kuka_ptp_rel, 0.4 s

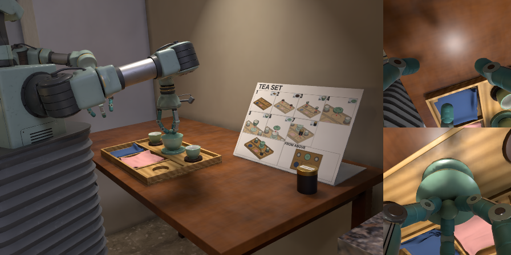R joints 103 33 -110 89 -107 93 19, 549 -191 102, 0 0 -100, -99 -10 0, 18, tips 0 -16 147, 16 10 146, -14 9 146. L joints 111 37 -110 99 -106 86 25, 545 179 158, 16 -7 -98, 97 -15 17, 75, tips 0 45 146, 39 -23 146, -39 -23 146. Torso joints 304. Base. Camera -536 -987 442, 82 52 -24, 52 -85 -7

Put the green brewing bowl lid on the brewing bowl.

R: PTP_REL {A1 0.19, A2 -0.02, A3 0.00, A4 -0.18, A5 0.12, A6 0.20, A7 -0.28}
R: GRIP(22.9)
R: SET_thumb({thumb_x 0.0, thumb_y -13.7, thumb_z 5.1})
R: SET_index({index_x 15.8, index_y 10.7, index_z 8.1})
R: SET_middle({middle_x -13.8, middle_y 8.2, middle_z 6.4})
L: PTP_REL {A1 -0.01, A2 -0.02, A3 0.00, A4 -0.05, A5 0.01, A6 0.00, A7 -0.04}
L: GRIP(75.5)
